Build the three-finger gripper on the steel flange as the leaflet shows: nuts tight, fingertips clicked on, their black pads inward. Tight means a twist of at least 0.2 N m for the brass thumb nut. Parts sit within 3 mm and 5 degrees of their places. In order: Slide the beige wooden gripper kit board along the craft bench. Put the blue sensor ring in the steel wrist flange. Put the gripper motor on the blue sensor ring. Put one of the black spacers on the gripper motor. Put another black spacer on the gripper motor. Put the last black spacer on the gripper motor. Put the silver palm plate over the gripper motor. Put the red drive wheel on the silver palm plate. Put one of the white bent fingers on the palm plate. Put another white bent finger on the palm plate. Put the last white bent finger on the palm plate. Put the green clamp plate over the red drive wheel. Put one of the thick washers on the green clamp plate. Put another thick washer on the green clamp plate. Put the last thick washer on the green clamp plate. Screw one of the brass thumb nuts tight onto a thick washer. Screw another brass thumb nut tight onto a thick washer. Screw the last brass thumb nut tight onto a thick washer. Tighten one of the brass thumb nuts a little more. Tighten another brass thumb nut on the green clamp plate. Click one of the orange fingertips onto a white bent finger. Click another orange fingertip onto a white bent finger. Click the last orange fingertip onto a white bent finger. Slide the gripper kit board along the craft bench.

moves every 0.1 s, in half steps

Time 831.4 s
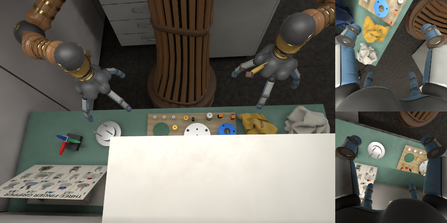C570 R417694340500600500585500448195t500390679i609500679m500609679r391500679e341665399 L573694351500600500404500526195t500610679i610500679m500390679r390500679e639665419

R450500530500510500500e471500539 B501503524
R452498530502510500500e469498538 B501503524
R454498528502508500500e469496538 B501503523
R454498528500508500500e471498539 B501503523
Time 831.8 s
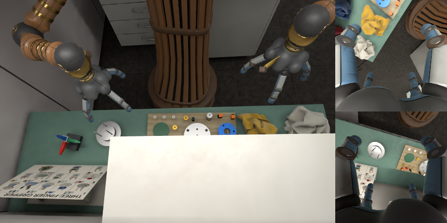C570 R417694340501600500585500448195t500390679i609500679m500609679r391500679e340665398 L581694356500600500402500520195t500610679i610500679m500390679r390500679e644666430

R452498526500508500500e473500539 B500503522
R454498527500508500500e475500537 B500503521
R456498527500508502500e475498535 B501503521
R459500525502508500500e478498533 B501503520
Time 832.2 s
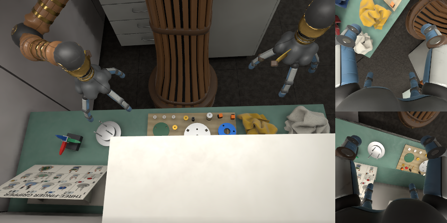C570 R417694340500600499586500449195t500390679i609500679m500609679r391500679e340665397 L591694364500600500401500513195t500610679i610500679m500390679r390500679e647666440

R461500521502508500500e478498533 B501503519
R463500522500508500500e480500534 B501502517
R467500520500506500500e482500530 B500502516
R467498518500506500500e483498526 B500502515
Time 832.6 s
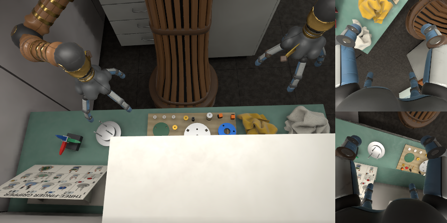C570 R417694340500600500586500448195t500390679i609500679m500609679r391500679e339665396 L597694369500600500400500507195t500610679i610500679m500390679r390500679e649665448

R471498519500506500500e485498524 B500502514
R474498517500504500500 B501501513
R476500513502504500500 B501501511
R481500510502504500500 B500501509
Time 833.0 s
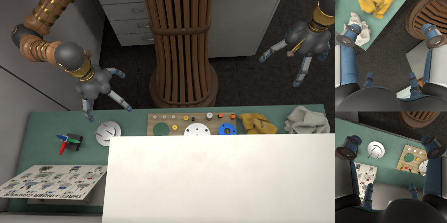C570 R417694340500600500586500449195t500390679i609500679m500609679r391500679e339666395 L602694373500600500400500503195t500610679i610500679m500390679r390500679e651665455

R483500510500504500500 B500502508
R487498510 B500501507
R491498507 B500501505
R493498505
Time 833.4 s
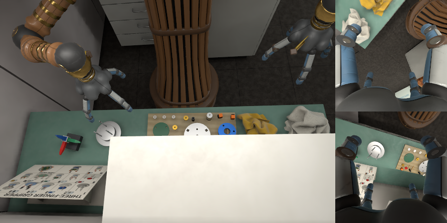C570 R417694339500600500586500449195t500390679i609500679m500609679r391500679e340666395 L604694375500600500400500501195t500610679i610500679m500390679r390500679e651665458

R496500503500502500500
hold
hold
hold
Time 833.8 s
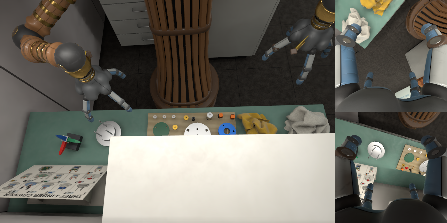C570 R417694340500600500585500448195t500390679i609500679m500609679r391500679e340666395 L604694375500600500400500501195t500610679i610500679m500390679r390500679e652665458

hold
Re496488498
Re484468500
Re478450499
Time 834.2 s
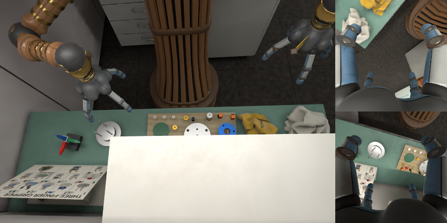C570 R417694340500600500585500448195t500390679i609500679m500609679r391500679e338663395 L604694375500600500400500501195t500610679i610500679m500390679r390500679e651665458

Re476444501
Re478444501
Re480444501
Re482440500
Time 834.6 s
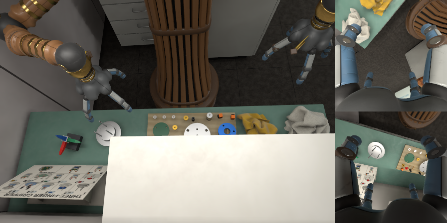C570 R417694340500600500585500448195t500390679i609500679m500609679r391500679e334650396 L604694375500600500400500501195t500610679i610500679m500390679r390500679e651665458

Re484440500
Re488446500
hold
Re498488500
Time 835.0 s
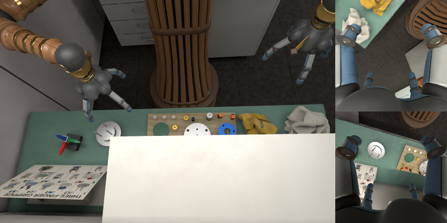C570 R417694340500600500585500448195t500390679i609500679m500609679r391500679e331640396 L604694375500600500400500501195t500610679i610500679m500390679r390500679e651665458

hold
hold
R509524509500496500500t500501500i499500500m500499500r501500500 L481522492t500499500i499500500m500501500r501500500
R518550518500490500500t500507500i494500500m500494500r506500500 L462548481t500493500i493500500m500507500r507500500
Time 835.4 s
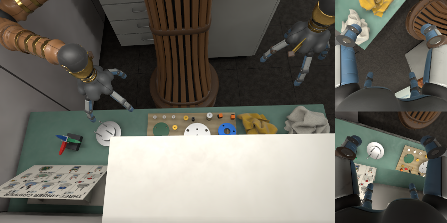C570 R419698341500600501587500450195t500391679i608500679m500608679r392500679e331640396 L601698374500600500400500501195t500609679i609500679m500391679r391500679e651667457

R525568523500486500500t500512500i488500500m500488500r512500500 L449566471t500488500i488500500m500512500r512500500
R529578528500482500500t500511500i489500500m500489500r511500500 L442574466t500489500i489500500m500511500r511500500
R532584530498480500500t500508500i489500500m500489500r511500500e512544500 L438578466t500492500i489500500m500511500r511500500
R532584530498480500500t500505500i489500500m500489500r511500500e512540500 L438578468498502500500t500495500i489500500m500511500r511500500
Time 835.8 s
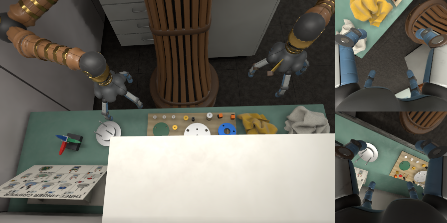C570 R425716346500600500593500463168t500405679i593500679m500593679r407500679e333650396 L589715366500600501400500501169t500595679i593500679m500407679r407500679e647676447

R530584530500478500500t500505500i490500500m500490500r510500500e514542498 L439578468t500495500i489500500m500511500r510500500
R529586526500478500500t500506500i496500500m500496500r504500500e517542496 L443582471t500494500i496500500m500504500r504500500
R525588523498480498500t500507500i497500500m500497500r503500500e516540500 L447586471t500493500i497500500m500503500r503500500
R524588521498480498500t500499500i495500500m500494500r506500500 L453588474t500501500i494500500m500506500r506500500
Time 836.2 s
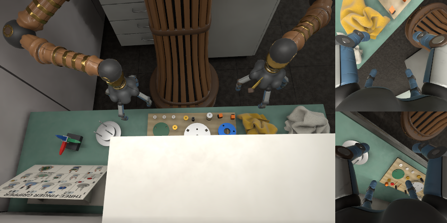C570 R431733351500600500597500477155t500412679i587500679m500587679r413500679e337659395 L578731360500600501400500502155t500588679i586500679m500414679r413500679e641685438

R520588521498482500500t500508501i480500500m500480500r520500500 L457590476t500492501i479500500m500521500r521500500
R518588518500484500500t500502500i500500499m500500499r500500499 L460592479498502502500t500498500i501500500m500499500r500500499e472532484
R516586516500484500500t500502499 L464592481t500498500i506500500m500494500r494500500e474528485
R514580514498484500500t500499499i509500500m500510500r490500500 L468588482t500501499e473530489
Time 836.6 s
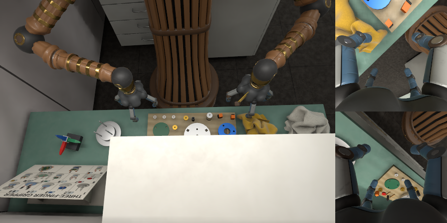C570 R435755354500600500600500492148t500415679i583500679m500582679r418500679e341667395 L568754354500600501400500503148t500585680i582500679m500418679r418500679e634693434

R513562512498488500500i504500500m500504500r496500500 L475570487r496500500e477524491
R507540509498492500500 L483548492
R503520506 L492522497
L498506502498500500500
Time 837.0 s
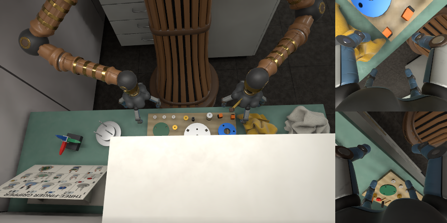C570 R437763356500600500600500497149t500416679i585500679m500585679r415500679e343671395 L565763352500600501400500503149t500585679i584500679m500416679r416500679e630697433

L500498502
hold
hold
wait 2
R500496502 L500498504
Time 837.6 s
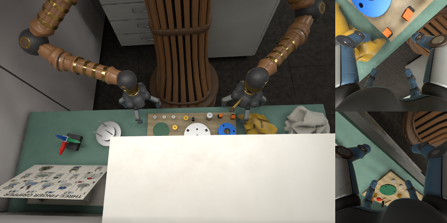C570 R437763356500600500600500497149t500416679i585500679m500585679r415500679e343671395 L565763352500600500400500503149t500585679i584500679m500416679r415500679e630697433

hold
hold
R500500502
hold
R502510498 L498510498
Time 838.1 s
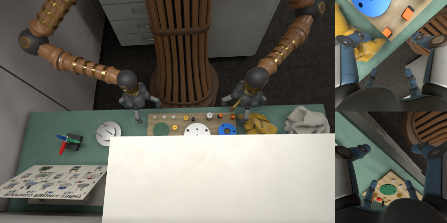C570 R437763356500600500600500497149t500416679i585500679m500585679r415500679e343671395 L565763352500600500400500503149t500585679i584500679m500416679r415500679e630697433

R507530491500498500500 L495530489
R510542487 L494540487e489510489
R505540491 L495538491e493506491
R502532498 L499532496498502500500
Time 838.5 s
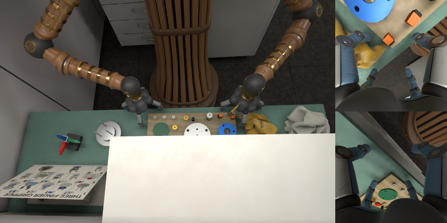C570 R439772353500600500600500498149t500416679i585500679m500585679r415500679e346675394 L564772349500600501400500503149t500585679i584500679m500416679r415500679e628699431

R502526502500500498500 L500526502
R502518500 L496516501
R506506497 L490506497
R513500494 L487500494
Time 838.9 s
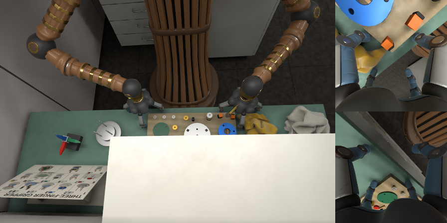C570 R440775353501600500600499498149t500416679i585500679m500585679r415500679e347677393 L562775349500600500400500504149t500585679i584500679m500416679r415500679e627700431

R517500492 L483500494
R523500495 L478500495
R526498499 L474498501e488506482
R524498503r499504500 L473498503i502504500e492504485
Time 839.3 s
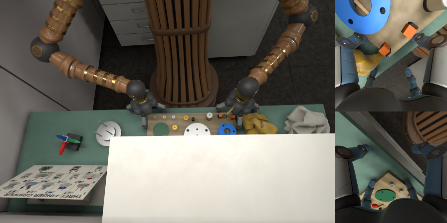C570 R444775351500600500600500496149t500416679i585500679m500585679r416491679e351678391 L559775348501600500400501503148t500584679i584492679m500416679r415500679e625702429

R518498502500498500500r499505500 L478498501i502505500
Rr499512500 L484498502500502502500i502511500
Rr499515501 Lt500502500i502514500
R508500503r499517501 Lt500503500i502517500
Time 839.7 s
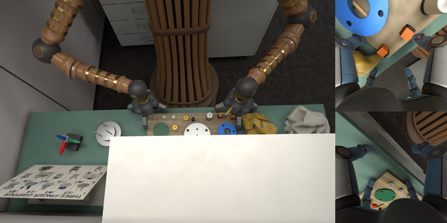C570 R445775351500600500600500495149t500416679i585500679m500585679r416489679e352679390 L558775348501600500400501501147t500583679i585489679m500416679r415500679e624703428

R507500507r499518500 L487498504i501518500
R505500511r499519500 L485498508t500503500i501519500
R502498514r499519500 L482498514t500503500i501520499
R499498522r500520500 L477498521i500521499
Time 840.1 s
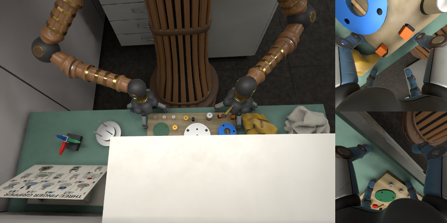C570 R444775352500600500600500494150t500416679i585500679m500585679r413493679e351679391 L557775349501600500400501500150t500586679i588490678m500416679r415500679e624703429

R496498530r502516500 L474496529t500501500i497523500
R493498537r505517500 L469496538500508502500t500499500i495524500m500499500e503498506
R491498541500490498500r506518500 L466496544i495524500e505498509
R490498545 L466496548i494524500e505498511
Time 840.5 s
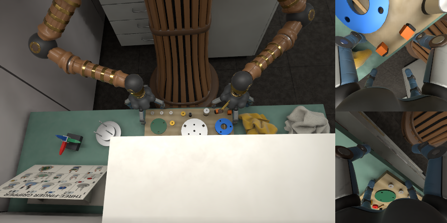C570 R440775359500600500600500494150t500416679i585500679m500585679r412494678e347679396 L553775357501600500400501498151t500586679i589493678m500415679r415500679e624704433

R490498547r507519499 L465496550t500497500i493513501m500504500r504500500e503500510
R490498545r507520499 L466496548t500492500i487509501m500511500r511500500e503498510
R493498539r507521499 L468496542500510502500t500488500i481508501m500517500r517500500e503498506
R496498534500488500500r506522499 L473498535t500492500i483511501m500511500r511500500e504498502
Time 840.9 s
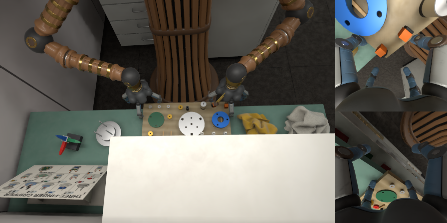C570 R436775367500600500600500494150t500415679i585500679m500585679r414498678e343677402 L549775365501600500400501498129t500577679i582486678m500428679r428500679e624704437

R498498528r506522499 L478498530t500498500i489513501m500501500r501500500
R503496521 L481498522t500503500i495515501m500494500r494500500
Lt500505500i497516501m500492500r492500500
Rr506520500 L487498508t500505500i498516501m500493500r493500500
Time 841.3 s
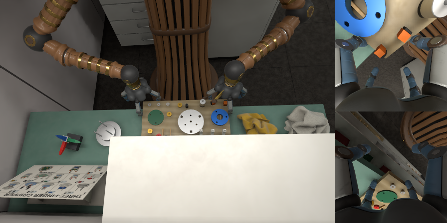C570 R435775370499600500600501495150t500415679i585500679m500585679r415500678e341676404 L548775368501600500400501498133t500578679i582484678m500425679r425500679e624704439

Lt500504500i499516501m500494500r494500500
R511498507 Lt500503500i499516501
R501498510r506519499 L497498506t500503500i499516502m500497500r497500500
R482498514 L517498510i500516502m500497500r497500500
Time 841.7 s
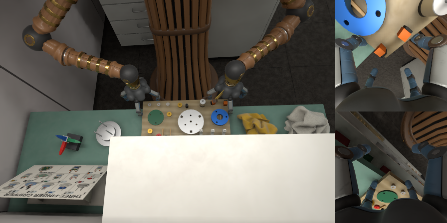C570 R434775370499600500600501495150t500415679i585500679m500585679r414505679e341676404 L549775369501600500400501498144t500583679i584487678m500419679r419500679e625704439

R471494519 L528494516e527474513
R471486523r506510499 L528488520t500502500i500508500m500497500r497500500e529472514
R490472515t500505500i494500500m500494500r504492500 L522474519i500506500e523478511
R520454501500498498500t500511500i489500500m500488500r506484501 L513456510e514486502
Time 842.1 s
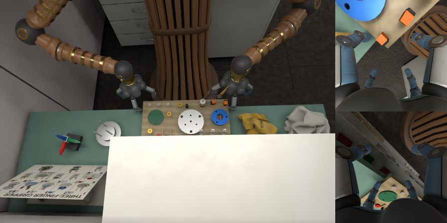C570 R430771373500600500600500498143t500419679i582500679m500582679r421510679e336671408 L554771372500600500400500501149t500585679i585500679m500416679r416500679e630699443

R548440486502502500500t500511500i488500500m500488500r510486500 L512446503i500501500e512488498
R565432478t500508500i488500500m500488500r512494500 L524448503e518482502
R577432477500504500500t500505500i488500500m500488500r512498500 L545452508e528470520
R584438476500506500500t500504500i490500500m500490500r505499500 L569452513e535458539
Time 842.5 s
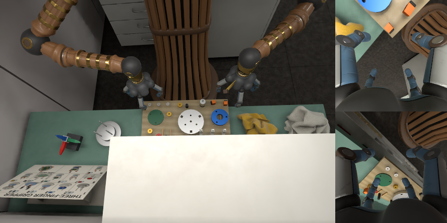C570 R445756368501600500600499495117t500429679i566500679m500566679r434500679e343673397 L562759373500600500400500502150t500585679i585500679m500416679r416500679e634694446

R590452475500504500500t500509500i495500500m500495500r505499500 L585454517e524468564
R596466472500504500500t500505500i497500500m500497500 L591458515e511480574
R600478470500504500500t500505500r503500500 L591462515e509478570
R601490468498504500500i495500499m500495499r505500499 L591468515e495488570
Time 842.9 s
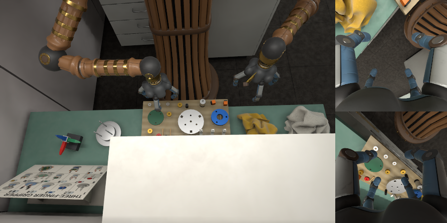C570 R466750362500600501600500492106t500436679i562500679m500562679r438500679e361680380 L582750376500600500400500502150t500585679i585500679m500416679r416500679e638687461

R601496468498504500500t500509499i486500498m500486498r513500498 L593478514e490494567
R600498470498504500500t500501500i501500500m500501500r499500500 L595490516e480504564
R599498470498504498500t500499500i505500501m500505501r496500501 L593500518e483500556
R599500470498504498500i507500501m500507501 L587512515e478506548
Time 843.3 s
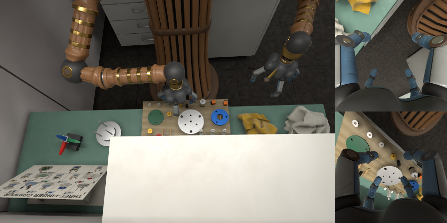C570 R489749354500600501599501489102t500439679i560500679m500560679r440500679e383685367 L603749379499600500400499502150t500585679i585500679m500416679r416500679e635686477

R599500468498504498500 L573516513e473516535
R599500468498504498500 L551516510e483512522
R599502468498504498500 L530512506e497500510
R599504468496504498500
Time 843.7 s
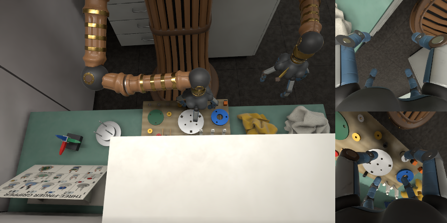C570 R512750347499600502599501486103t500438679i562500679m500561679r439500679e406685358 L613753380499600500400499502150t500585679i585500679m500416679r416500679e631688483

R597508468496504498500e596488474 L500498502
R597512468496506498500e596486478
R591516469e590488487
R578524474498504498500e579492494
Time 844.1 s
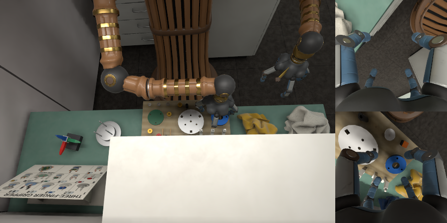C570 R533753340499600501598501482103t500438679i562500679m500561679r439500679e428683354 L613753380500600500400500502150t500585679i585500679m500416679r416500679e631688483

R553532480
R521542491
R500536498
R494518501
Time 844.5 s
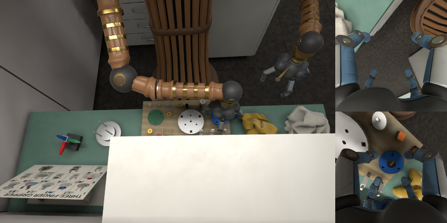C570 R538761338499600501598501481103t500438679i562500679m500561679r439500679e436684355 L613753380500600500400500502150t500585679i585500679m500416679r416500679e631688483

hold
R498498500498500498500
hold
R498506502
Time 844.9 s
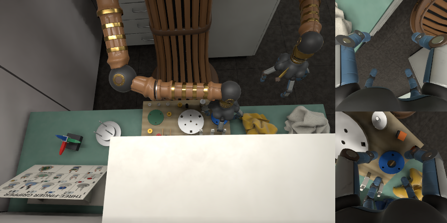C570 R538762338500600501598500481103t500438679i562500679m500561679r439500679e435685355 L613753380500600500400500502150t500585679i585500679m500416679r416500679e631688483

R499518506498504500500
R499526506
R498526504498502500500
R498522502
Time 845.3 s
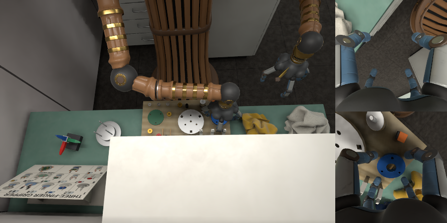C570 R538767339500600500598500479103t500438679i562500679m500561679r439500679e435687357 L613753380500600500400500502150t500585679i585500679m500416679r416500679e631688483

R498520502
R498514502
hold
hold
Rt500503500i497500500m500497500r503500500
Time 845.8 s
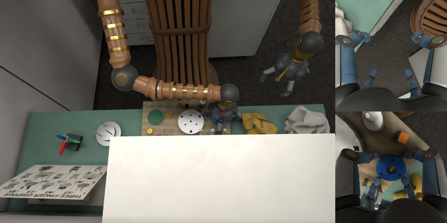C570 R538770339500600499598500479103t500438679i562500679m500561679r439500679e436688358 L613753380500600500400500502150t500585679i585500679m500416679r416500679e631688483

Rt500508500i492500500m500492500r508500500
Rt500512500i488500500m500488500r512500500
Rt500511500i488500500m500488500r511500500
Rt500505499i493500499m500493499r508500499
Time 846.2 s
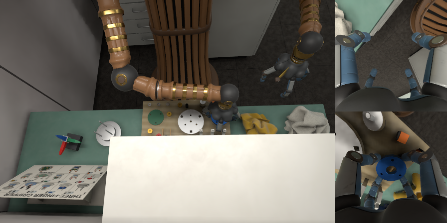C570 R538770339500600499598500479084t500448679i552500679m500552679r449500679e435688358 L613753380500600500400500502150t500585679i585500679m500416679r416500679e631688483

Rt500511496i483500495m500484495r516500495
Rt500518493i473500490m500473490r527500490
Rt500519493i471500489m500472489r528500489
R498496502
R498486502
